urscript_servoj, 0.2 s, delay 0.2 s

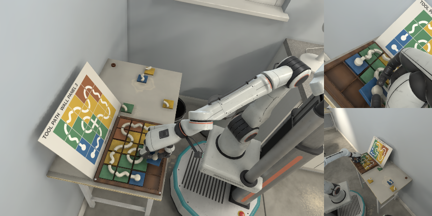R joints -48 -17 128 -37 39 28, 408 324 58, 7 1 -100, 89 45 6, 9, tips 24 44 154, 25 86 157, 9 64 89, -14 60 80, -31 60 72. Torso joints 281. Base. Camera 312 756 930, 14 -62 -77, -93 -35 11
servoj([-0.8307, -0.3036, 2.2407, -0.6413, 0.6787, 0.4936])
rq_move(237)
set_thumb([0.024, 0.044, 0.154])
set_index([0.025, 0.086, 0.157])
set_middle([0.009, 0.064, 0.089])
set_ring([-0.014, 0.060, 0.080])
set_little([-0.031, 0.060, 0.072])
set_torso([0.281])
set_base([0.000, 0.000, 0.0000])

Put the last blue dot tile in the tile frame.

servoj([-0.9282, -0.1832, 2.1660, -0.4970, 0.5724, 0.3667])
rq_move(255)
set_thumb([0.026, 0.051, 0.152])
set_index([0.026, 0.079, 0.154])
set_middle([0.009, 0.063, 0.090])
set_ring([-0.015, 0.060, 0.080])
set_little([-0.030, 0.059, 0.073])
set_base([0.000, 0.000, 0.0001])
